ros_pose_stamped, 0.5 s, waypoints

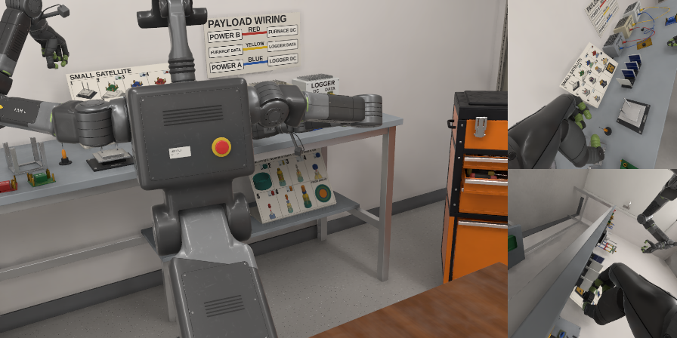R 533 -302 840, 94 26 -23, -27 96 0, 10, tips 16 30 124, 16 64 125, 7 45 62, -10 43 56, -22 41 51. L 450 310 1138, 0 0 -100, -92 40 0, 18, tips 17 -24 107, 17 -70 108, 6 -43 74, -10 -40 66, -22 -39 60. Base. Camera -1223 201 1341, 91 -27 -33, -30 -95 -4
right_pose: {position: {x: 0.5328, y: -0.3018, z: 0.8400}, orientation: {x: -0.106, y: 0.778, z: 0.084, w: 0.613}}
right_gripper: {position: 0.0096}
right_thumb: {thumb_x: 0.0156, thumb_y: 0.0298, thumb_z: 0.1242}
right_index: {index_x: 0.0156, index_y: 0.0638, index_z: 0.1254}
right_middle: {middle_x: 0.0067, middle_y: 0.0449, middle_z: 0.0624}
right_ring: {ring_x: -0.0104, ring_y: 0.0426, ring_z: 0.0559}
right_little: {little_x: -0.0216, little_y: 0.0413, little_z: 0.0510}
left_pose: {position: {x: 0.4501, y: 0.3104, z: 1.1383}, orientation: {x: 0.547, y: -0.837, z: 0.001, w: 0.001}}
left_gripper: {position: 0.0181}
left_thumb: {thumb_x: 0.0171, thumb_y: -0.0235, thumb_z: 0.1067}
left_index: {index_x: 0.0171, index_y: -0.0699, index_z: 0.1077}
left_middle: {middle_x: 0.0060, middle_y: -0.0434, middle_z: 0.0740}
left_ring: {ring_x: -0.0096, ring_y: -0.0403, ring_z: 0.0659}
left_little: {little_x: -0.0217, little_y: -0.0391, little_z: 0.0599}
base: {forward: 0.0000, left: 0.0000, turn_left: 0.000}

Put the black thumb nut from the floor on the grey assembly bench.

right_pose: {position: {x: 0.5376, y: -0.3007, z: 0.8264}, orientation: {x: -0.106, y: 0.773, z: 0.085, w: 0.620}}
right_gripper: {position: 0.0000}
right_thumb: {thumb_x: 0.0163, thumb_y: 0.0426, thumb_z: 0.1204}
right_index: {index_x: 0.0165, index_y: 0.0519, index_z: 0.1221}
right_middle: {middle_x: 0.0066, middle_y: 0.0450, middle_z: 0.0623}
right_ring: {ring_x: -0.0106, ring_y: 0.0429, ring_z: 0.0556}
right_little: {little_x: -0.0211, little_y: 0.0410, little_z: 0.0515}
left_pose: {position: {x: 0.4501, y: 0.3103, z: 1.1382}, orientation: {x: 0.547, y: -0.837, z: 0.000, w: 0.001}}
left_gripper: {position: 0.0182}
left_thumb: {thumb_x: 0.0172, thumb_y: -0.0229, thumb_z: 0.1064}
left_middle: {middle_x: 0.0065, middle_y: -0.0436, middle_z: 0.0743}
left_ring: {ring_x: -0.0096, ring_y: -0.0403, ring_z: 0.0660}
left_little: {little_x: -0.0215, little_y: -0.0391, little_z: 0.0600}
base: {forward: 0.0000, left: 0.0001, turn_left: 0.000}
